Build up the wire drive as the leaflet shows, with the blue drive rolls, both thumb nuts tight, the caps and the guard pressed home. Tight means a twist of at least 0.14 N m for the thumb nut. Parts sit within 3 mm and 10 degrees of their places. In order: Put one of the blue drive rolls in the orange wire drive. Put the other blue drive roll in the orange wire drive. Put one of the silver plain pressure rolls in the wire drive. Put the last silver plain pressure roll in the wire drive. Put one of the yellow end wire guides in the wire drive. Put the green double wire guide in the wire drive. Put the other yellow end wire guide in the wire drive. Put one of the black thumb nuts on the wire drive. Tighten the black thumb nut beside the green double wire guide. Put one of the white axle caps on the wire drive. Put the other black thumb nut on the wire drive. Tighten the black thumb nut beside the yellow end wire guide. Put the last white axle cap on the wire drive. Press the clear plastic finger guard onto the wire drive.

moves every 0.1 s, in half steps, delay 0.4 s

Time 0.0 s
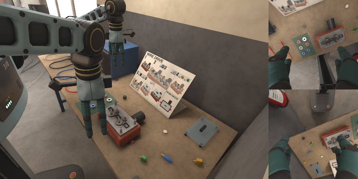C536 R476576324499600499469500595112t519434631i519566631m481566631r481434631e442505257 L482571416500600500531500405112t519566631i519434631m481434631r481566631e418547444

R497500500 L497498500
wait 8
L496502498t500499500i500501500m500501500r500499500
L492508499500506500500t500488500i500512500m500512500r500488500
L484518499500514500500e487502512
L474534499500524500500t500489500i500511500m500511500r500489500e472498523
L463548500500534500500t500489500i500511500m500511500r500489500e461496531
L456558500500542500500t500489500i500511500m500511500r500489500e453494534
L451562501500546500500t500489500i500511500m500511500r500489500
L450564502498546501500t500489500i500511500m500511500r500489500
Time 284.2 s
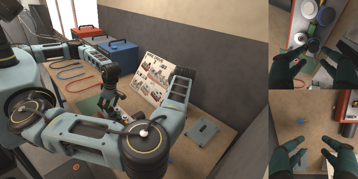C536 R546613355499600499432500573040t519472631i519528631m481528631r481472631e509562287 L473626385487599504466499406036t519526631i519473631m481475631r481525631e425571435

L504500485500394500500
L504498485500394500500
L506498488500396500500
L507498490500396500500
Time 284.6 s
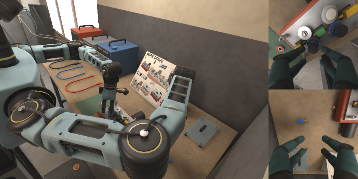C536 R546613355499600499432500573040t519472631i519528631m481528631r481472631e509562287 L473626382486599496523500403036t519526631i519473631m481475631r481525631e425573436

L510498493500396500500
L511498495500396500500
L512500496500394500500
L512500499500394500500
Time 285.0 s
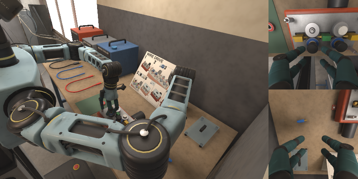C536 R546613355499600499432500573040t519472631i519528631m481528631r481472631e509562287 L475626379491599490573500432036t519526631i519473631m481475631r481525631e424573437

L511500502500394500500
L511498505500396500500
L512498506499396498500
L510498507499396498500
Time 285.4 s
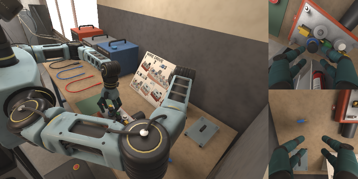C536 R546613355499600499432500573040t519472631i519528631m481528631r481472631e509562287 L477626378498599486599500484036t519526631i519473631m481475631r481525631e423573439

L511498509500396500500
L508498511500396500500
L506500515500394500500
L505500516500394500500
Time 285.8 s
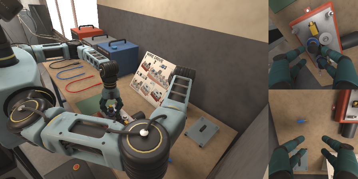C536 R546613355499600499432500573040t519472631i519528631m481528631r481472631e509562287 L480626379506599487591500542036t519526631i519473631m481475631r481525631e422572440

L503500518500394500500
L502502516500396500500
L501506514500398500500
L498508511500412500500
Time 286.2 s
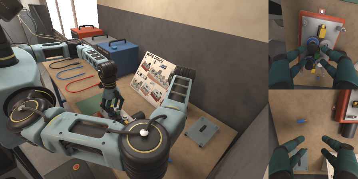C536 R546613355499600499432500573040t519472631i519528631m481528631r481472631e509562287 L482626381512599493553500585036t519526631i519473631m481475631r481525631e422571440

L497508510500430500500
L495506506502456499500
hold
hold
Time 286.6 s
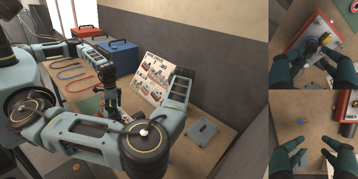C536 R546613355499600499432500573040t519472631i519528631m481528631r481472631e509562287 L483627384513599501498500600036t519526631i519473631m481475631r481525631e422570439

hold
hold
hold
L497498500
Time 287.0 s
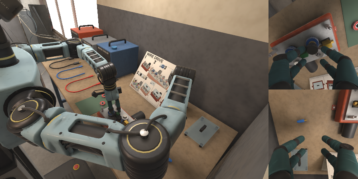C536 R546613355499600499432500573040t519472631i519528631m481528631r481472631e509562287 L482628385513599504473499596036t519526631i519473631m481475631r481525631e423570439

L498498497
hold
hold
L497498500
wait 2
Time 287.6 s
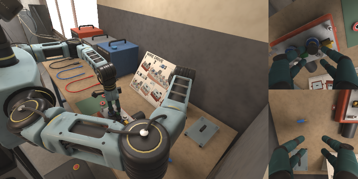C536 R546613355499600499432500573040t519472631i519528631m481528631r481472631e509562287 L482628385513599505473499596036t519526631i519473631m481475631r481525631e423570439

Lt500488500i500511500m500512500r500489500
hold
Lt500489500i500511500m500511500r500489500
Lt500500499i500499500r500495500
Lt500493497i500508497m500507497r500494497
Lt500484493i500523490m500519490r500482491
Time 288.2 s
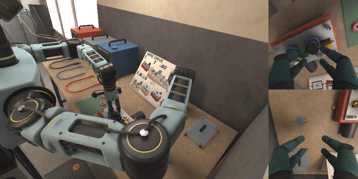C536 R546613355499600499432500573040t519472631i519528631m481528631r481472631e509562287 L483628384513599505473499596023t519518632i519479631m481482631r481519631e423570439

Lt500476489i500534482m500528482r500472483
Lt500475488i500536481m500526483r500474484
Lm500522486
Lr500478486
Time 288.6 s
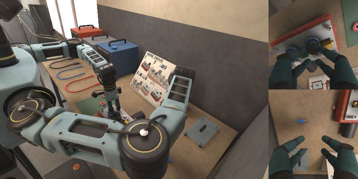C536 R546613355499600499432500573040t519472631i519528631m481528631r481472631e509562287 L483628385513599505473499596020t519517631i519480631m481492629r481509628e423570439

Li500534482m500521487r500479487
L496498498500508500500t500477489i500533482
L496498495500518500500
L497498492500532500500
L496498491500544500500
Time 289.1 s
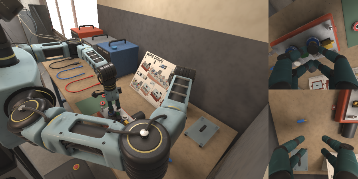C536 R546613355499600499432500573040t519472631i519528631m481528631r481472631e509562287 L483628385513599504473499596018t519516631i519482631m481496627r481506627e423570439

L496498491500552500500i500532483m500520487r500480488
L496498491500556500500
L496498491500558500500
L495500489500558500500
